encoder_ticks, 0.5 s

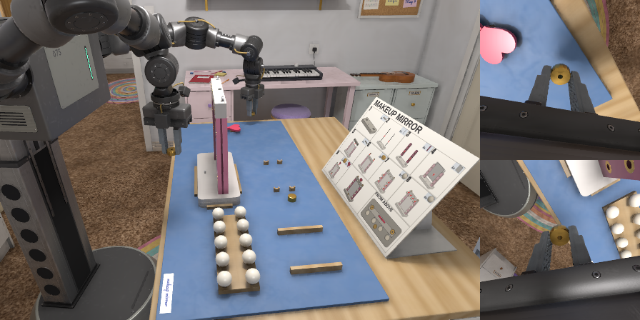R joints 119 20 -115 122 -63 16 -76, 424 -144 1000, 0 0 -100, 100 -8 0, 25. L joints 92 38 -115 48 -74 17 64, 603 498 871, 0 1 -100, 61 79 1, 27. Torso joints 714. Base. Camera 672 -888 1386, -8 87 -48, 100 9 0
3403,2277,739,3436,1328,2232,1187,25,3099,2484,739,2600,1209,2237,2779,27,714,0,0,2048

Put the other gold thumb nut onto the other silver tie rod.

3539,2195,711,3188,1300,2467,657,0,3277,2483,665,2935,1207,2257,3161,0,714,0,0,2048
